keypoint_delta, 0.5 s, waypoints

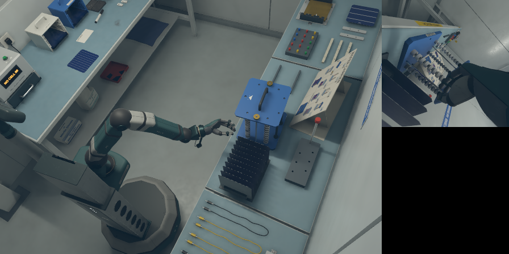R -16 1395 807, 90 0 -44, 44 0 90, 10, tips 15 35 124, 24 59 126, 6 60 125. Base. Camera 1564, -14 85 52, 99 16 0

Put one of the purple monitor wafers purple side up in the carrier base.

R502583497502500503498500494i500499499m500501500 B500500500
